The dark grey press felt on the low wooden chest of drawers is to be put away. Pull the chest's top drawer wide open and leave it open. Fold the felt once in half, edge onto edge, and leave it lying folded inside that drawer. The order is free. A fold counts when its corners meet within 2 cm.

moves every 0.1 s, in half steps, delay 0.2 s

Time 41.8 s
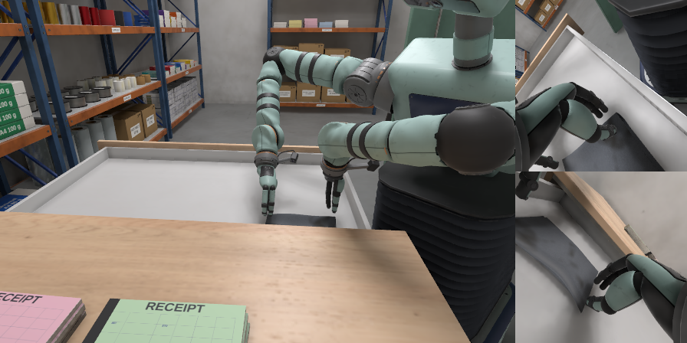C524 R506605429498598479492479403023t513522604i518557605m503557605e515520517 L547601427498597476492476403023t513478604i518443605m504443605e572531352

R481478505 L507472473
R480476507 L508472471
R471468507e506486496 L510466456
R458460508e511494505 L513460443
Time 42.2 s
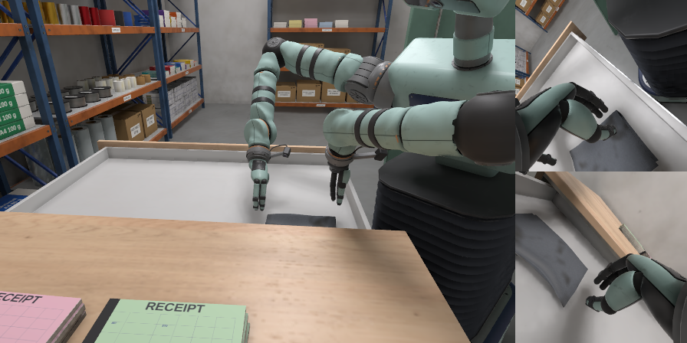C524 R500602429498598479492479403023t513522604i518557605m503557605e515514514 L549593422498597476492476403023t513478604i518443605m504443605e574526346

R444456509500500500500 L513458432
R444450505497500501500 L514452424501500498500
R446444499495500502500 L517448418
R449442498495500502500 L517446418
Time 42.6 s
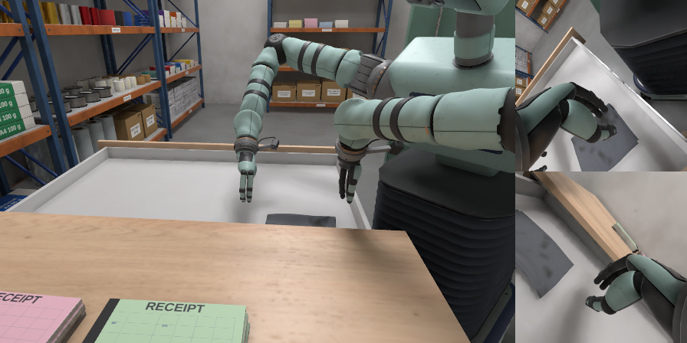C524 R491596430498598478492478403023t513522604i518557605m503557605e516512515 L552586410498597476492476403023t513478604i518443605m504443605e581520335

R452442495493500501500 L517446418
R455446494493500501500 L515448417
R459452494493502501500 L514452424
R467460497495502502500 L512456434
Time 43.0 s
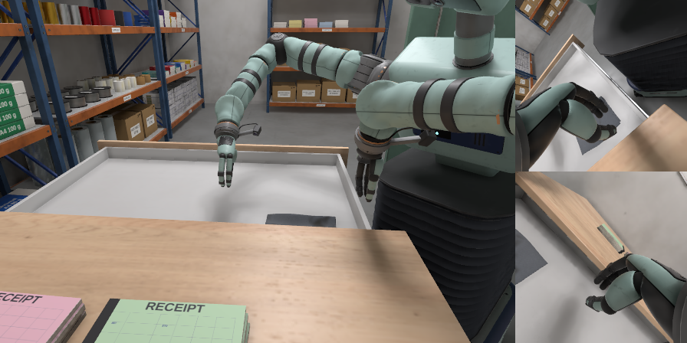C524 R479584429498597474492474404023t513522604i518557605m503557605e516512515 L556574392498597477492477403023t513478604i518443605m504443605e593513321

R475466498495500502500 L511464448
R486474498 L509476463
R492484499 L505484478
hold
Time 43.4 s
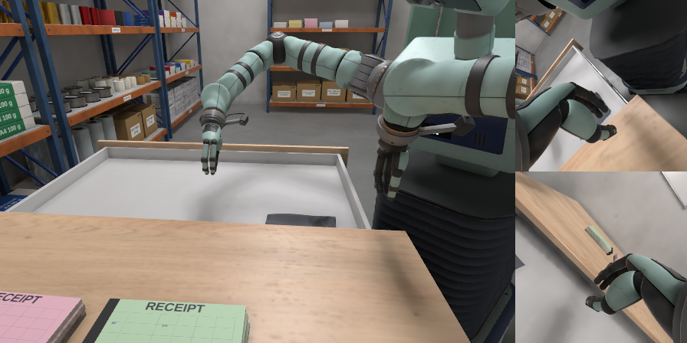C524 R471576428498595470492470405023t513522604i518557605m503557605e515511514 L559566378498597477492477403023t513478604i518443605m504443605e605509313

L503496499
hold
R504494500 L503498499
hold
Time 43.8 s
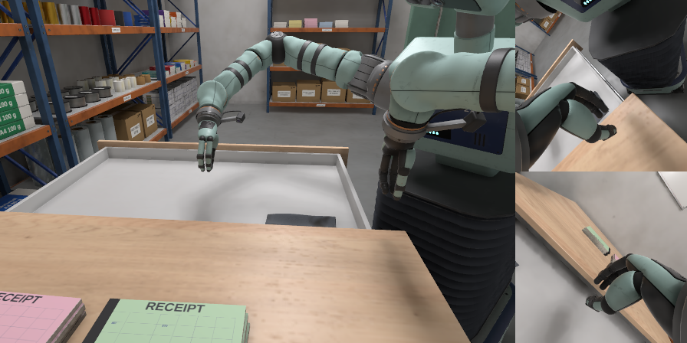C524 R469575427497595469492469405023t513522604i518557605m503557605e515511513 L559564375498597477492477403023t513478604i518443605m504443605e607508312

hold
hold
hold
hold
